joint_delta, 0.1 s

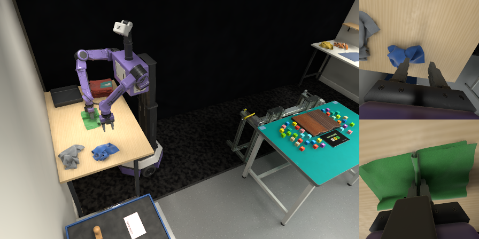R joints 106 0 36 98 -63 -42 100, 411 -31 814, 0 0 -100, -12 -99 0, 11. L joints 160 38 -6 126 112 47 -82, 392 345 980, 0 0 -100, -99 12 0, 50. Torso joints 810. Base. Camera 761 1651 2219, -47 -60 -65, -83 56 8

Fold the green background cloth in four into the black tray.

R497496500496500500501497 L499500501498500501499500 B500500500
